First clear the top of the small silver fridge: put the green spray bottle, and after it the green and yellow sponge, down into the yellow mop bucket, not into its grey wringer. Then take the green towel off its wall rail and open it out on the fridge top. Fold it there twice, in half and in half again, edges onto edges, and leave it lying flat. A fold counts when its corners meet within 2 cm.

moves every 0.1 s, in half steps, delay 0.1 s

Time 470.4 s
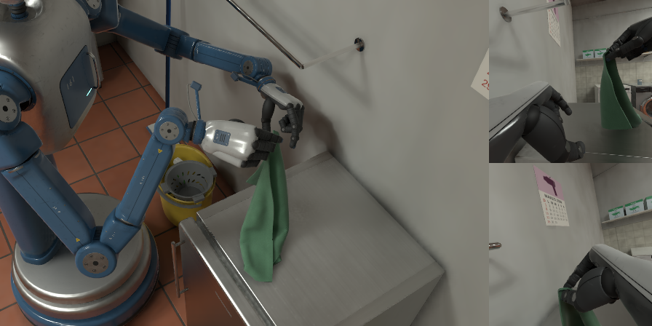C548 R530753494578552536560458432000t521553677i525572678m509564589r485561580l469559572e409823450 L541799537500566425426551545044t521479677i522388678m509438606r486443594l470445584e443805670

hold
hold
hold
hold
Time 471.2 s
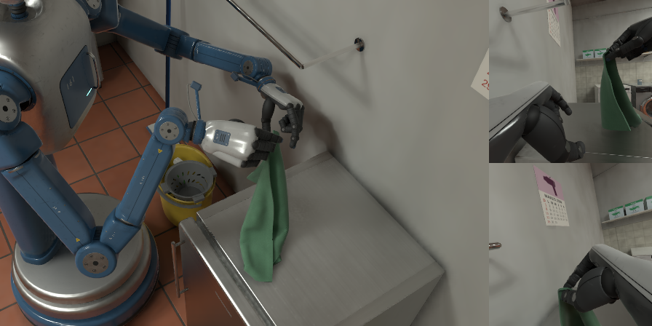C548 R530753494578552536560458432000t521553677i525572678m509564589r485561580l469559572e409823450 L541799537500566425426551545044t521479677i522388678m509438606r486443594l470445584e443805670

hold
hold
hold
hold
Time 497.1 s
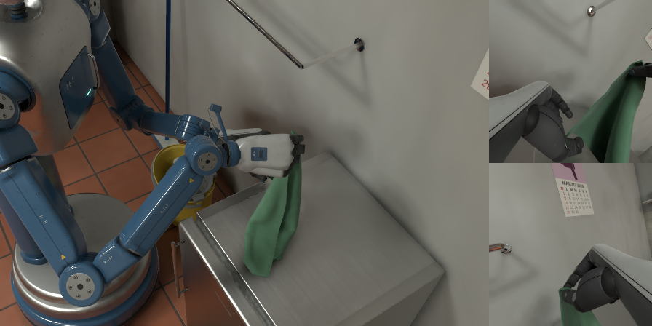C548 R545754496558549564581463455000t521553677i525573678m509564589r485561580l469559572e411803418 L533803512559534427420510440031t521470677i522398678m509438606r486443594l470444585e406842612

hold
hold
hold
hold
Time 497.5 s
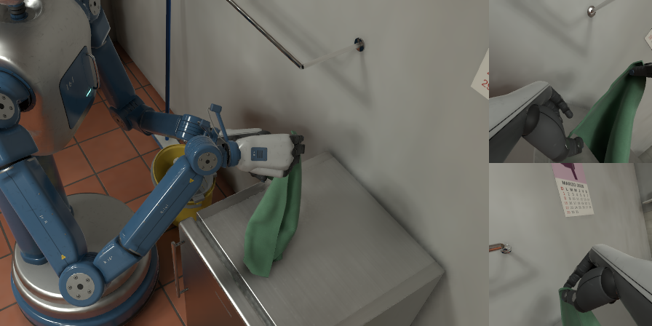C548 R545754496558549564581463455000t521553677i525573678m509564589r485561580l469559572e411803418 L533803512559534427420510440031t521470677i522398678m509438606r486443594l470444585e406842612

hold
hold
hold
hold
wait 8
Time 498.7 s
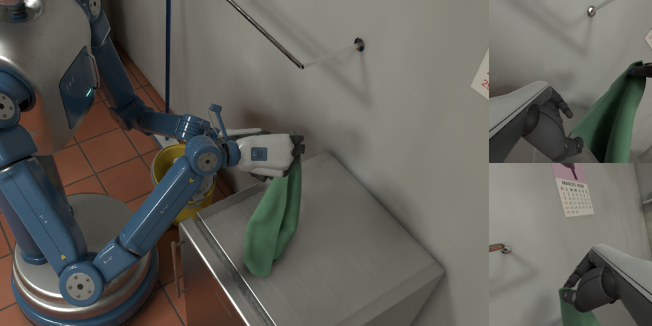C548 R545754496558549564581463455000t521553677i525573678m509564589r485561580l469559572e411803418 L533803512559534427420510440031t521470677i522398678m509438606r486443594l470444585e406842612

hold
hold
Lt500496500i500503500
Lt500495500i500505500
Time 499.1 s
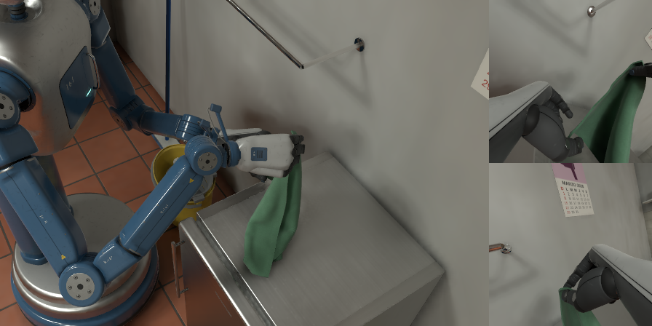C548 R545754496558549564581463455000t521553677i525573678m509564589r485561580l469559572e411803418 L533803512559534427420510440031t521470677i522398678m509438606r486443594l470444585e406842612

Lt500495500
Lt500496500i500505500
Lt500496500i500505500
Lt500496500i500505500
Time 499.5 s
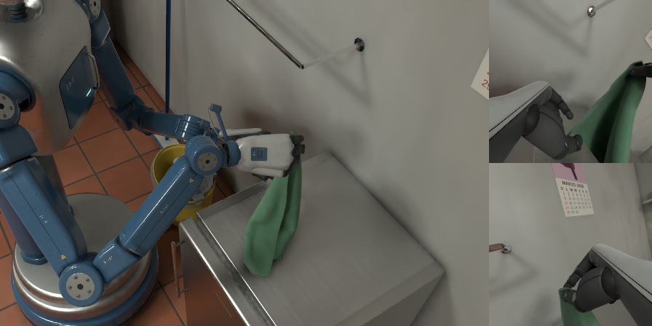C548 R545754496558549564581463455000t521553677i525573678m509564589r485561580l469559572e411803418 L533803512559534427420510440023t522464677i522402678m509438605r486443594l470444585e406842612

Lt499496500i499505500
Lt500496500i500505500
Lt500496500i500506500
Lt500496500i500506500
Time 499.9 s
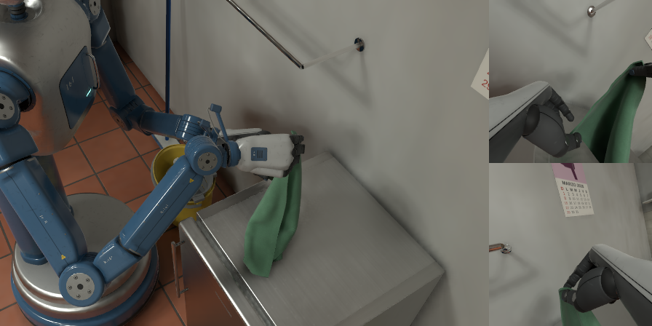C548 R545754496558549564581463455000t521553677i525573678m509564589r485561580l469559572e411803418 L533803512559534427420510440016t521460677i522408678m509438605r486443594l470444585e406842612

Lt500496500i500506500
Lt500496500i501506500
Lt500496500i501506500
Lt500496500i501506500
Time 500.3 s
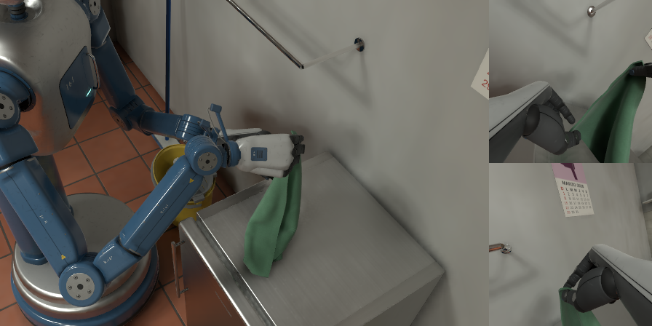C548 R545754496558549564581463455000t521553677i525573678m509564589r485561580l469559572e411803418 L533803512559534427420510440006t522455677i522416679m509438606r486443594l470444585e406842612

Lt499496500i500506500
Lt499496500i500506500
Lt500495500i501506499
Lt500495500i501507499
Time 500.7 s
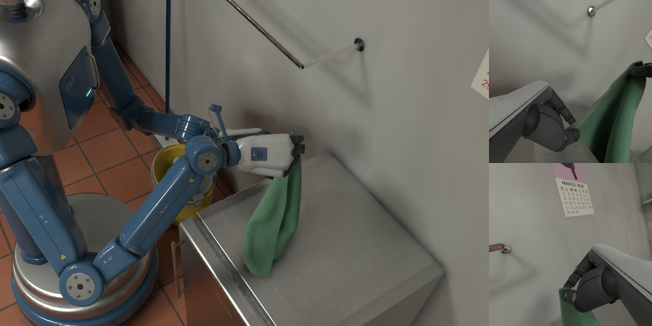C548 R545754496558549564581463455000t521553677i525573678m509564589r485561580l469559572e411803418 L533803512559534427420510440000t521450677i523423679m509438606r486443594l470444585e406842612

Lt500495500
Lt500494500
Lt500497499i500503499
Lt501487496i502514496m500500498r500500497l500500498
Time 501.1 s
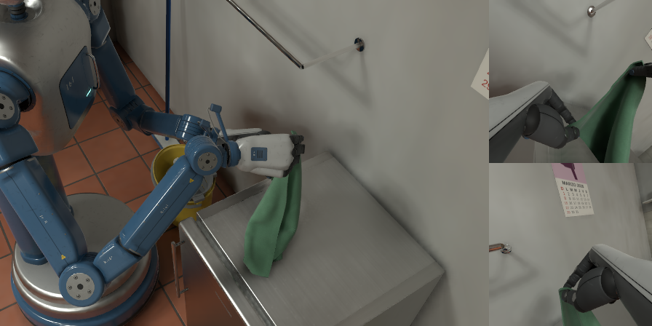C548 R545754496558549564581463455000t521553677i525573678m509564589r485561580l469559572e411803418 L533803512559534427420510440000t521447678i523424679m509438606r486443594l470444585e406842612

Lt502476492i504525491m500501495r500500496l501500496
Lt504469488i506531487r500500496
Lm500500495r500500496l501499496
Lt503468487m500500495r500500496l501499496
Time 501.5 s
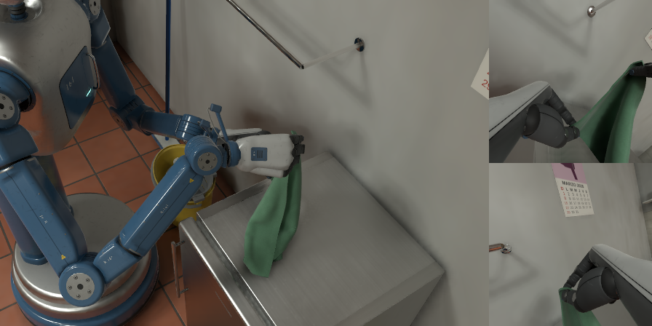C548 R545754496558549564581463455000t521553677i525573678m509564589r485561580l469559572e411803418 L533803512559534427420510440000t521447678i523427678m509439601r486443591l470444581e406842612

Lr500500496
Lt503468488m500500496r500499496l500499497
Lm500500496r500499496l500499497
Lm500500496r499499496l500499497
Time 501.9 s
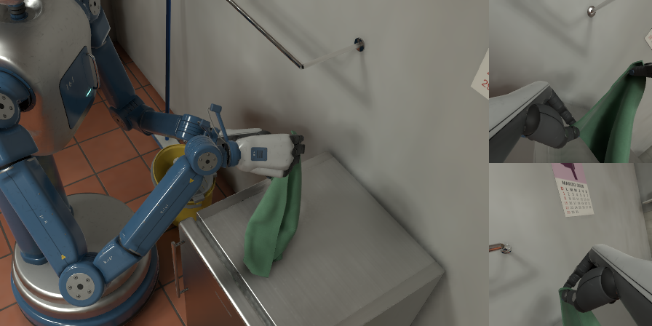C548 R545754496558549564581463455000t521553677i525573678m509564589r485561580l469559572e411803418 L533803512559534427420510440000t521447678i524427678m509439596r486443586l470443578e406842612

Lm500499496r499499496l500499497
hold
Lm500498498r500498498l500499498
Lm500498498
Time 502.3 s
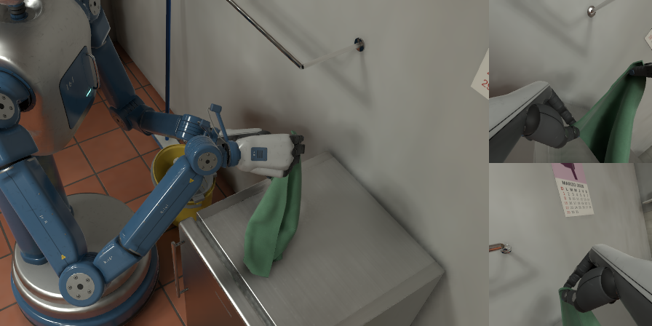C548 R545754496558549564581463455000t521553677i525573678m509564589r485561580l469559572e411803418 L533803512559534427420510440000t521447678i524427678m509437590r486441580l469441573e406842612

Lr500498499
Lr499498499
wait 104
R495494479499496498500 L499480498506502498500e538490519
R492492454496492495500 L501462492514506495500e578476540
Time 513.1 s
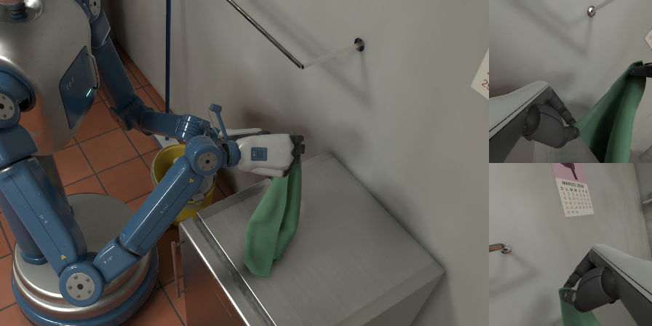C548 R545754496558549565581463455000t521553677i525572678m509564589r485561580l469559572e411803418 L533803512559534427420511441000t521447678i524427678m509436589r485439579l469441572e406842612

R489488427496486491500 L505444486523508491500e606464547
R485490415496482491500 L504436482529510489500e602462532
R485488405496482491500 L503430480531512488500e593462516
R484484406493482490500 L503428480529514489500e586460507
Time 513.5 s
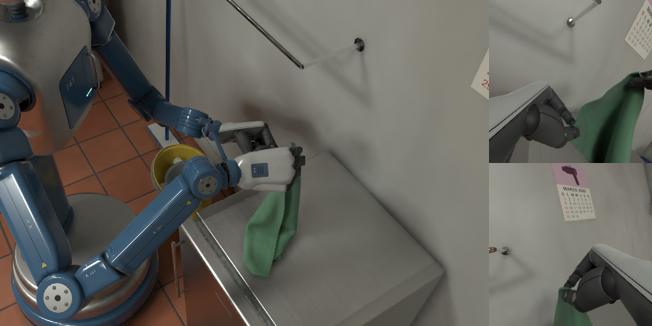C548 R543753481554549568583457464000t521553677i525572678m509564589r485561580l469559572e402796405 L533793509558542430419525448000t521447678i524427678m509436589r485439579l469441572e423836619

R484482406493482490500 L505428479529514489500e586456502
R485480407494486492500 L508424477528514487500e599442507
R484474410494494492500 L515422467528514487500e606434503
R484466416494502495500 L522418459527516486500e602430491
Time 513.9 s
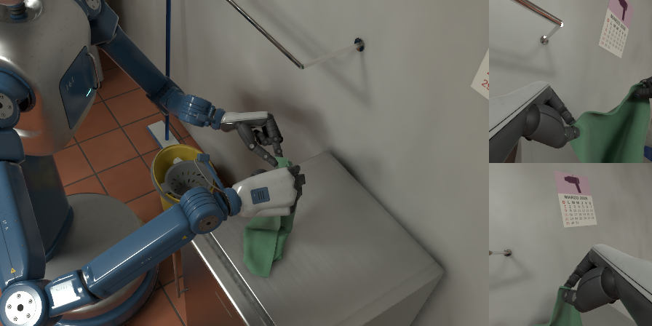C548 R540750465550549572584451475000t521553677i525573678m509564589r485561580l469559572e391779388 L534781505556550434418540460000t522447678i524427678m509436589r485439579l469441572e440827620

R482460427492512496500 L528416450524518485500e592430480
R482458437492518499500 L530416446521520485500e584430476
R480458445492520499500 L535416445518518484500e578428475
R482458444493520500500 L532418445518518484500e576424475
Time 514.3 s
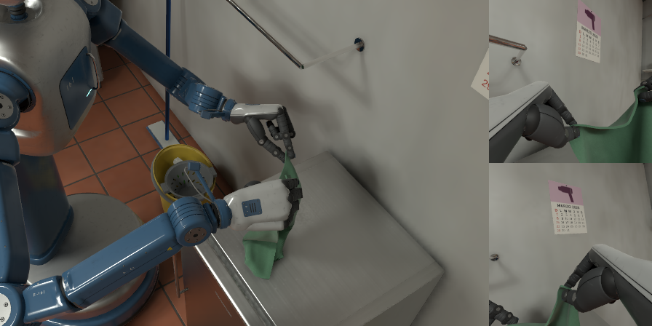C548 R537743448556551566580447472000t521553677i525573678m509564589r485561580l469559572e382771381 L540765494555556438419554478000t522447678i524427678m509436589r485439579l469441572e460813617

R482458444493520500500 L533418444518518484500
R483458443490522500500 L533418444518520484500
R483458443490522500500 L532418442518520484500
R483458446492520499500 L531418443518518484500e557412473
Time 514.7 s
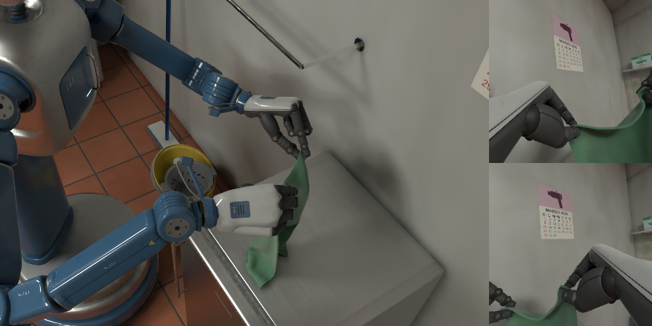C548 R534735434566554552575445463000t521553677i525573678m509564589r485561580l469559572e378768379 L548748481553560440424565499000t522447678i524427678m509436589r485439579l469441572e474797611

R487460448490520497500 L535420443517516483500e552410470
R494460450489522495500 L541426441514516482500e544416466
R504464458488524494500 L548440436511512485500e532430455
R513468463487524492500 L554448434507510485500e524438448
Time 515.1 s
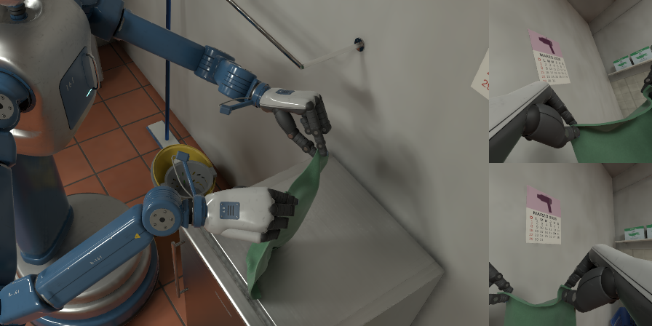C548 R533727421574555539568441456000t521553677i525573678m509564589r485561580l469559572e375766377 L556733468553562442433573516000t522447678i524427678m509436589r485439579l469441572e485779605

R519472469486524491500 L557456432504508485500e515448442
R522472469485526489500 L560460432503506483500e512450437
R523472471483526487500 L560462432503506483500
R523472471483526487500 L558462431501506484500
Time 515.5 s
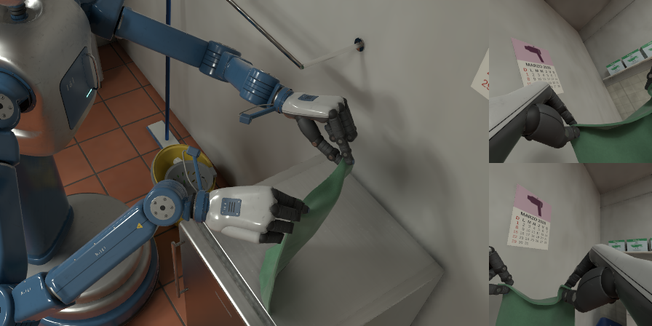C548 R537721413582553520556433451000t521553677i525573678m509564589r485561580l469559572e381770380 L569725454556560443441578523000t522447678i524427678m509436589r485439579l469441572e490766594

R525472472483526487500 L558462431502506486500
R525472472483526487500 L558464431504506485500
R523472474485524489500 L558464433503504483500e495430425
R523474474486524488500 L555466436501504484500e493418429
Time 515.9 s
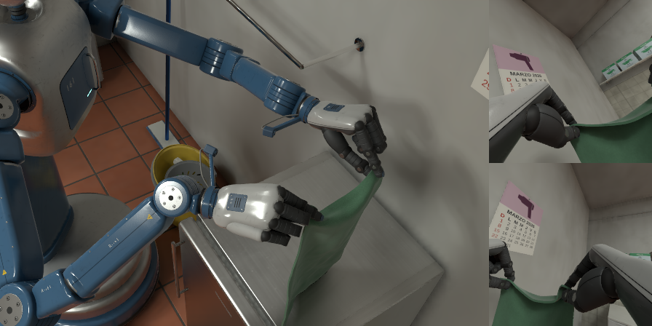C548 R542716405588548500541423451000t521554677i525573678m509564589r485561580l469559572e389775385 L582717439559557443450581529000t522447678i524427678m509436589r485439579l469441572e491753581

R519478479487520489500 L544468448501504487500e491420440
R513486488490514493500 L531476465500502490500e490436448
R506488495494508495500 L514486485e491466467
L502492499498500497500e493492480
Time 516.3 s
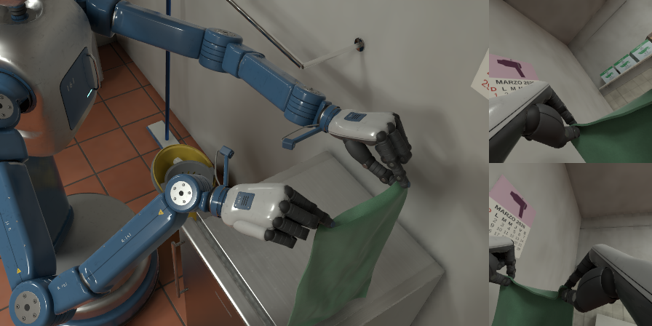C548 R546712399590542486532418453000t521554677i525573678m509564589r485561580l469559572e396778390 L591712428562554443456584532000t522447678i524427678m509436589r485439579l469441572e490736570

hold
hold
hold
hold
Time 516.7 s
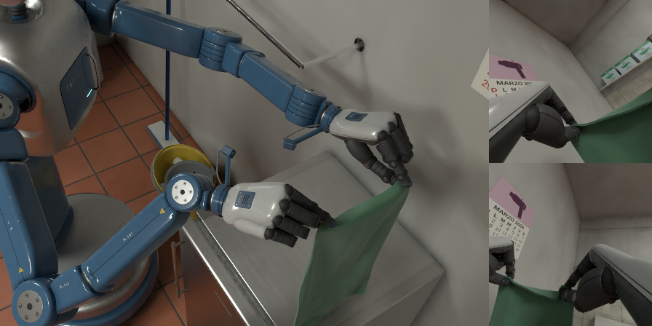C548 R547712399590541485530417453000t521554677i525573678m509564589r485561580l469559572e397779390 L591712429563553443457585531000t522447678i524427678m509436589r485439579l469441572e490735570

L496498501
L496496501
hold
L497496502
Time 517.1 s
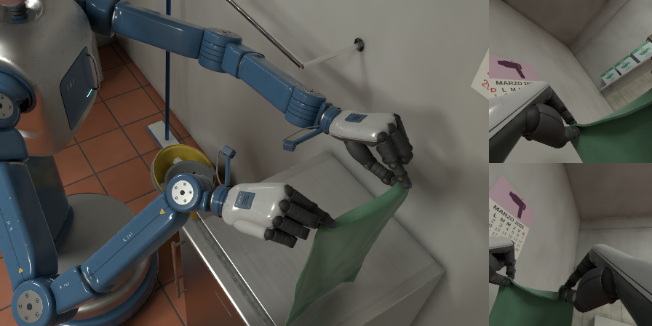C548 R546712399590541485530417453000t521554677i525573678m509564589r485561580l469559572e397779390 L591712428563553443457585531000t522447678i524427678m509436589r485439579l469441572e490736569

hold
hold
hold
hold
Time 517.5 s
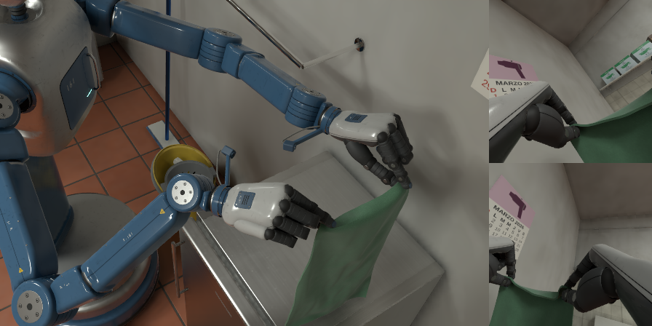C548 R547712399590541485530417453000t521554677i525573678m509564589r485561580l469559572e397779390 L591712428563553443457585531000t522447678i524427678m509436589r485439579l469441572e490736569

hold
hold
hold
hold
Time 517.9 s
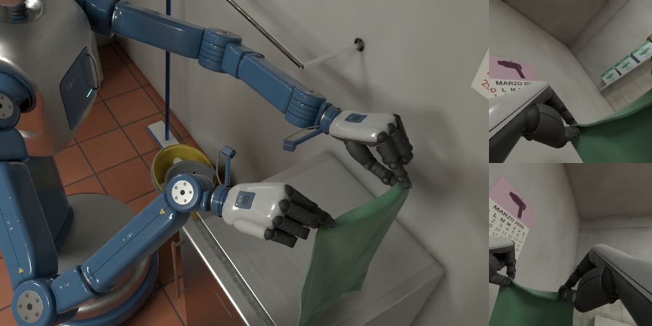C548 R546712399590541485530417453000t521554677i525573678m509564589r485561580l469559572e397779390 L591712428563553443457585531000t522447678i524427678m509436589r485439579l469441572e490736569

hold
hold
hold
hold
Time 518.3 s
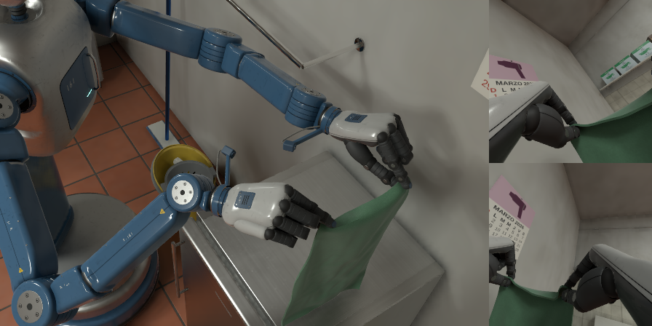C548 R546712399590541485530417453000t521554677i525573678m509564589r485561580l469559572e397779390 L591712428563553443457585531000t522447678i524427678m509436589r485439579l469441572e490736569

hold
hold
hold
hold
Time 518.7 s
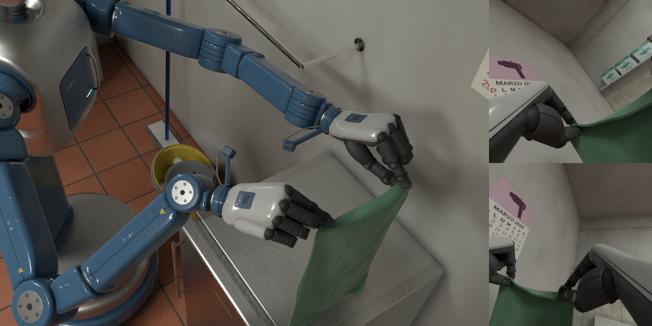C548 R546712399590541485530417453000t521554677i525573678m509564589r485561580l469559572e397779390 L591712428563553443457585531000t522447678i524427678m509436589r485439579l469441572e490736569

hold
hold
hold
hold
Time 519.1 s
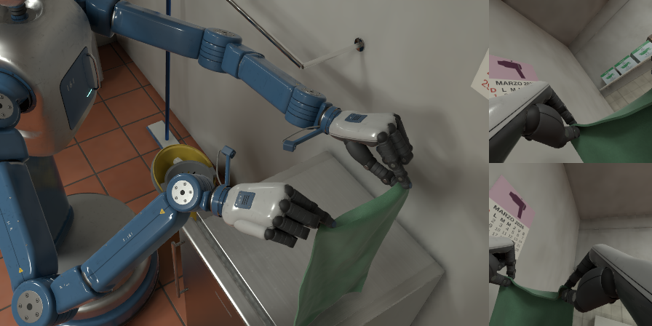C548 R546712399590541485530417453000t521554677i525573678m509564589r485561580l469559572e397779390 L591712428563553443457585531000t522447678i524427678m509436589r485439579l469441572e490736569

hold
hold
hold
hold
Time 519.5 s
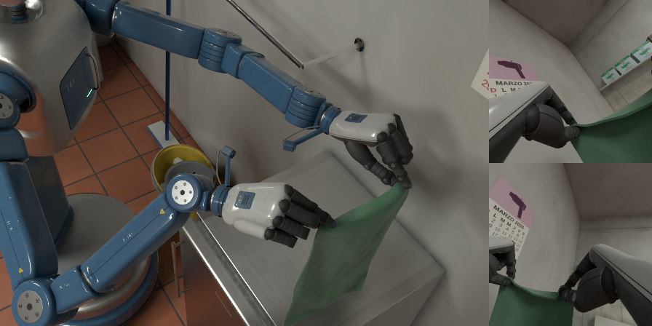C548 R546712399590541485530417453000t521554677i525573678m509564589r485561580l469559572e397779390 L591712428563553443457585531000t522447678i524427678m509436589r485439579l469441572e490736569

hold
hold
hold
hold
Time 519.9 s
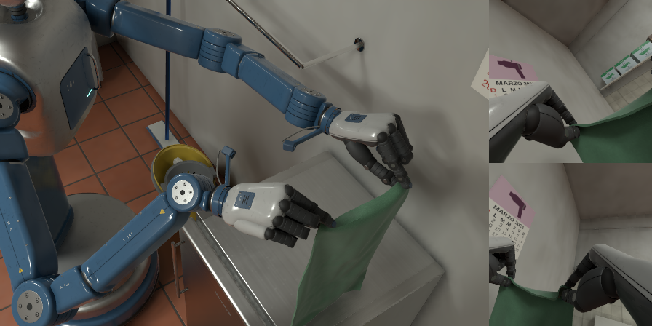C548 R546712399590541485530417453000t521554677i525573678m509564589r485561580l469559572e397779390 L591712428563553443457585531000t522447678i524427678m509436589r485439579l469441572e490736569

hold
hold
hold
hold
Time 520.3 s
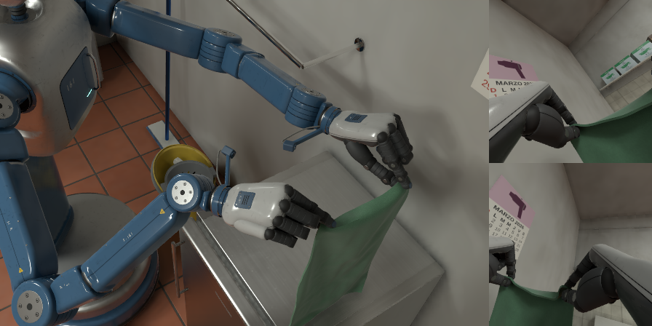C548 R546712399590541485530417453000t521554677i525573678m509564589r485561580l469559572e397779390 L591712428563553443457585531000t522447678i524427678m509436589r485439579l469441572e490736569

hold
hold
hold
hold
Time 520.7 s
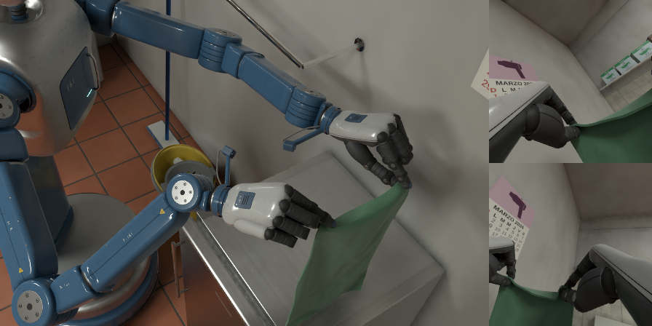C548 R546712399590541485530417453000t521554677i525573678m509564589r485561580l469559572e397779390 L591712428563553443457585531000t522447678i524427678m509436589r485439579l469441572e490736569

hold
hold
hold
hold
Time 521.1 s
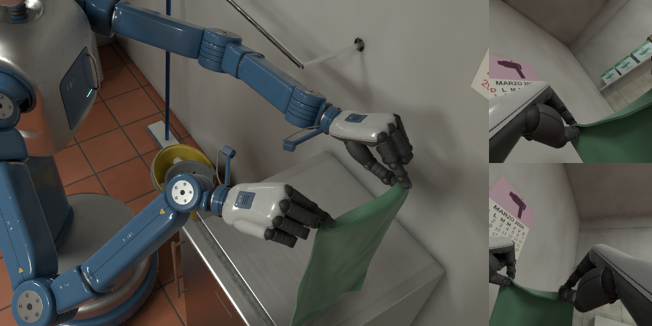C548 R546712399590541485530417453000t521554677i525573678m509564589r485561580l469559572e397779390 L591712428563553443457585531000t522447678i524427678m509436589r485439579l469441572e490736569

hold
hold
hold
hold
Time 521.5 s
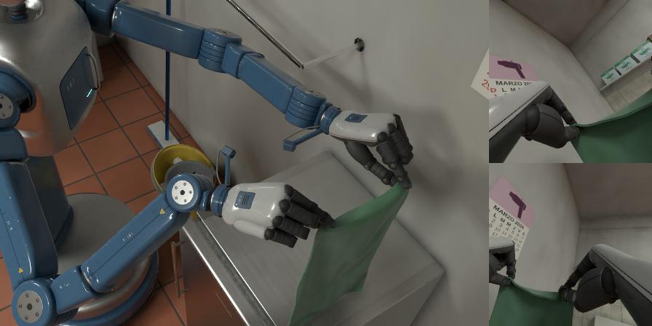C548 R546712399590541485530417453000t521554677i525573678m509564589r485561580l469559572e397779390 L591712428563553443457585531000t522447678i524427678m509436589r485439579l469441572e490736569

hold
hold
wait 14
Le490512483
Le486528471
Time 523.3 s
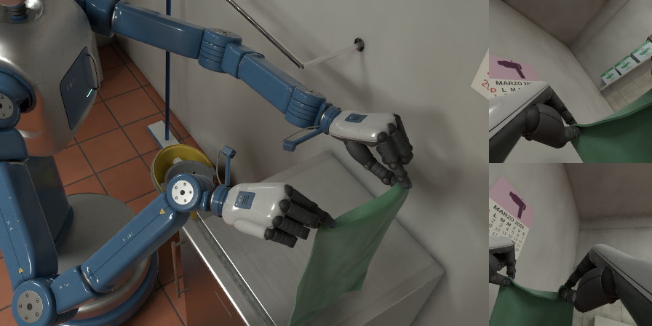C548 R546712399590541485530417453000t521554677i525573678m509564589r485561580l469559572e397779390 L591712428563553443457585531000t522447678i524427678m509436589r485439579l469441572e490736569

Le481538464
Le480536465
L498498504e480532462
Le476534460
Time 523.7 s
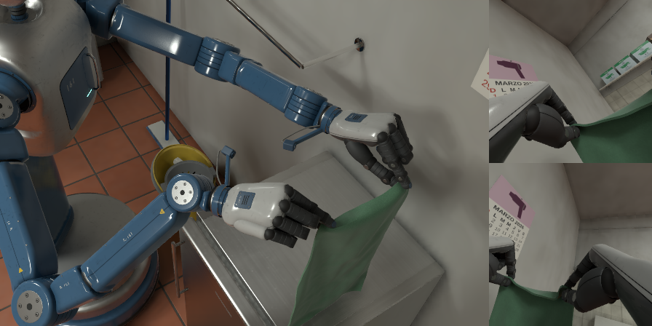C548 R546712399590541485530417453000t521554677i525573678m509564589r485561580l469559572e397779390 L591712428562553443457585532000t522447678i524427678m509436589r485439579l469441572e488742565

Le475534459
Le473530456
Le472526458
Le471522457
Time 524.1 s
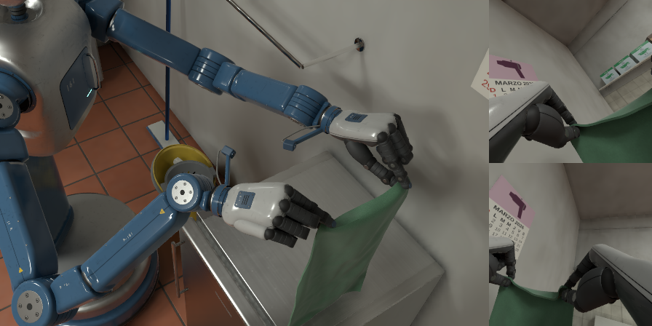C548 R546712399590541485530417453000t521554677i525573678m509564589r485561580l469559572e397779390 L591712428562553442457585532000t522447678i524427678m509436589r485439579l469441572e484749559

Le472518458
L498498504
hold
hold
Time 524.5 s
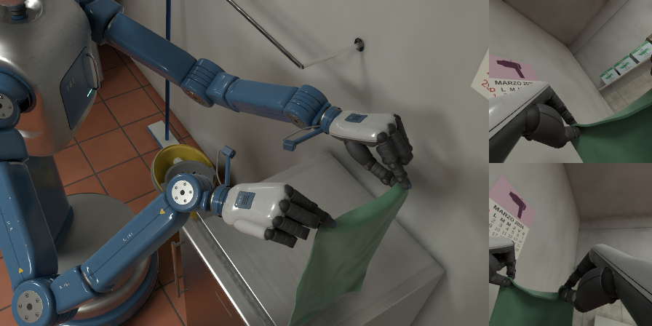C548 R546712399590541485530417453000t521554677i525573678m509564589r485561580l469559572e397779390 L591712428562553442457585532000t522447678i524427678m509436589r485439579l469441572e480754553

L496496505500500500500
hold
hold
hold
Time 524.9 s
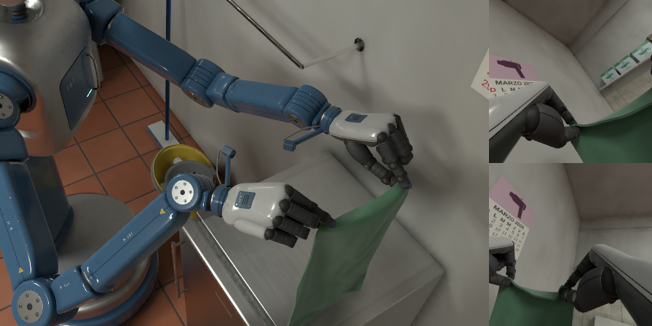C548 R547712399590541485530417453000t521554677i525573678m509564589r485561580l469559572e397779391 L591712428562553443457585532000t522447678i524427678m509436589r485439579l469441572e480754553

hold
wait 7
R494516509500502500500 L493516510499500498500
R489536515e489524508 L487536517499500496500e502532520
R485552523498504501500e483532510 L485554523498500494500e508542539
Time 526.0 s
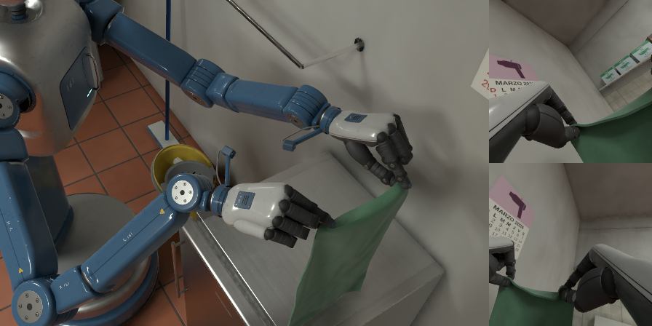C548 R546713399590541485530417453000t521554677i525573678m509564589r485561580l469559572e397779391 L590713428563553442457585531000t522447678i524427678m509436589r485439579l469441572e479755554

R482554526 L483552527498500494500e512538551
R474558539500502503500 L474560539498502497500e514546564
R467562546 L466562549e514550581
R462564557501502502500 L461566558499504498500e515550593
